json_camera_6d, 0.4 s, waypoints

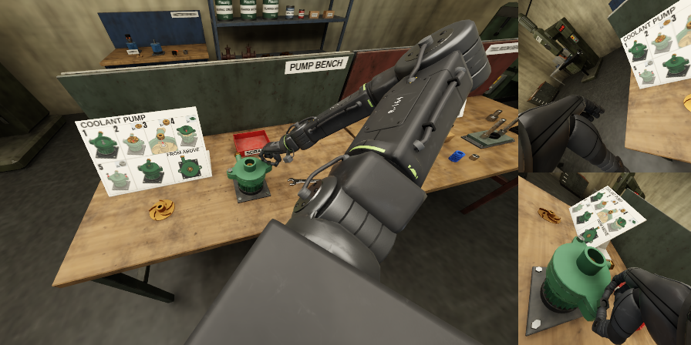R 38 -35 681, -7 65 76, -84 -45 31, 5, tips 14 26 90, 17 50 91, 5 37 53, -8 35 47, -18 35 43. L -477 108 299, 0 68 74, 83 42 -38, 81, tips 13 10 103, 18 -89 104, 3 -90 105, -11 -90 102, -24 -88 86. Base. Head -56 48. Camera 599, 0 -67 -74
{"right": {"position": [0.038, -0.035, 0.681], "rotation": [-0.544, 0.612, -0.574, -0.836, -0.452, 0.311], "gripper": 0.005, "thumb": [0.014, 0.026, 0.090], "index": [0.017, 0.050, 0.091], "middle": [0.005, 0.037, 0.053], "ring": [-0.008, 0.035, 0.047], "little": [-0.018, 0.035, 0.043]}, "left": {"position": [-0.477, 0.108, 0.299], "rotation": [0.565, -0.609, 0.557, 0.825, 0.416, -0.382], "gripper": 0.081, "thumb": [0.013, 0.010, 0.103], "index": [0.018, -0.089, 0.104], "middle": [0.003, -0.090, 0.105], "ring": [-0.011, -0.090, 0.102], "little": [-0.024, -0.088, 0.086]}, "base": [0.000, 0.000, 0.000], "head": [-0.970, 0.830]}

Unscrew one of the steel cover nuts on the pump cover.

{"right": {"position": [0.034, -0.035, 0.678], "rotation": [0.378, 0.743, -0.552, -0.920, 0.237, -0.311], "gripper": 0.000, "thumb": [0.016, 0.034, 0.086], "index": [0.017, 0.041, 0.086], "middle": [0.005, 0.037, 0.053], "ring": [-0.008, 0.035, 0.048], "little": [-0.018, 0.035, 0.043]}, "left": {"position": [-0.478, 0.108, 0.299], "rotation": [0.564, -0.610, 0.556, 0.826, 0.417, -0.381], "gripper": 0.081, "thumb": [0.013, 0.010, 0.103], "index": [0.018, -0.089, 0.104], "middle": [0.003, -0.090, 0.105], "ring": [-0.011, -0.090, 0.102], "little": [-0.024, -0.088, 0.086]}, "base": [0.000, 0.000, 0.001], "head": [-0.969, 0.830]}
